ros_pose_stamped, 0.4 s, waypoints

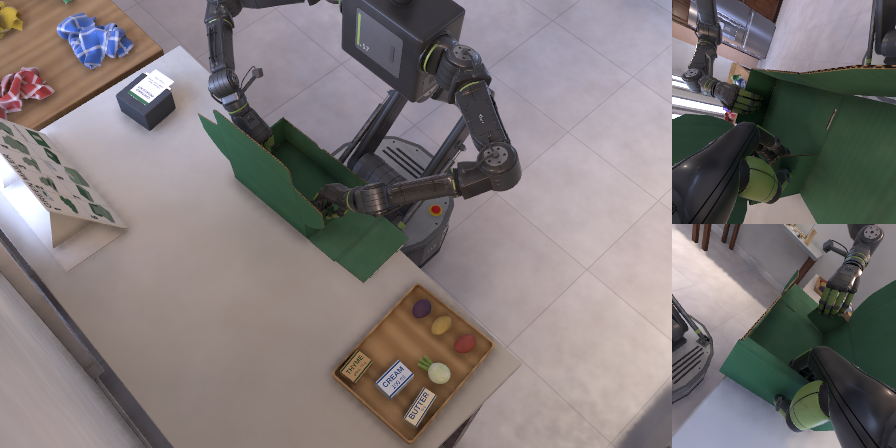R 432 -111 825, 0 0 -100, -4 100 0, 3, tips 16 40 121, 22 58 123, 4 59 123, -13 59 120, -27 62 109. L 461 185 845, 42 -13 -90, 28 96 -1, 0, tips 15 -45 120, 23 -57 125, 4 -55 123, -12 -52 121, -28 -55 109. Base. Camera 1148 892 2506, -36 -35 -87, -72 70 1
right_pose: {position: {x: 0.4321, y: -0.1106, z: 0.8254}, orientation: {x: -0.020, y: 1.000, z: -0.001, w: 0.002}}
right_gripper: {position: 0.0031}
right_thumb: {thumb_x: 0.0156, thumb_y: 0.0402, thumb_z: 0.1207}
right_index: {index_x: 0.0217, index_y: 0.0580, index_z: 0.1232}
right_middle: {middle_x: 0.0038, middle_y: 0.0586, middle_z: 0.1233}
right_ring: {ring_x: -0.0125, ring_y: 0.0593, ring_z: 0.1204}
right_little: {little_x: -0.0274, little_y: 0.0615, little_z: 0.1091}
left_pose: {position: {x: 0.4609, y: 0.1851, z: 0.8450}, orientation: {x: 0.135, y: 0.965, z: -0.037, w: 0.222}}
left_gripper: {position: 0.0000}
left_thumb: {thumb_x: 0.0145, thumb_y: -0.0449, thumb_z: 0.1204}
left_index: {index_x: 0.0230, index_y: -0.0573, index_z: 0.1249}
left_middle: {middle_x: 0.0037, middle_y: -0.0549, middle_z: 0.1233}
left_ring: {ring_x: -0.0121, ring_y: -0.0525, ring_z: 0.1214}
left_little: {little_x: -0.0279, little_y: -0.0548, little_z: 0.1091}
base: {forward: 0.0000, left: 0.0000, turn_left: 0.000}

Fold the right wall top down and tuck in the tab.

right_pose: {position: {x: 0.4320, y: -0.1022, z: 0.8254}, orientation: {x: -0.022, y: 1.000, z: -0.001, w: 0.000}}
right_gripper: {position: 0.0000}
right_thumb: {thumb_x: 0.0176, thumb_y: 0.0554, thumb_z: 0.1141}
right_index: {index_x: 0.0203, index_y: 0.0524, index_z: 0.1211}
right_middle: {middle_x: 0.0040, middle_y: 0.0560, middle_z: 0.1223}
right_ring: {ring_x: -0.0122, ring_y: 0.0576, ring_z: 0.1200}
right_little: {little_x: -0.0270, little_y: 0.0616, little_z: 0.1091}
left_pose: {position: {x: 0.4580, y: 0.1879, z: 0.8230}, orientation: {x: 0.138, y: 0.968, z: -0.031, w: 0.208}}
left_thumb: {thumb_x: 0.0204, thumb_y: -0.0761, thumb_z: 0.1011}
left_index: {index_x: 0.0191, index_y: -0.0345, index_z: 0.1143}
left_middle: {middle_x: 0.0044, middle_y: -0.0465, middle_z: 0.1187}
left_ring: {ring_x: -0.0117, ring_y: -0.0478, ring_z: 0.1192}
left_little: {little_x: -0.0278, little_y: -0.0552, little_z: 0.1091}
base: {forward: 0.0000, left: -0.0001, turn_left: 0.000}
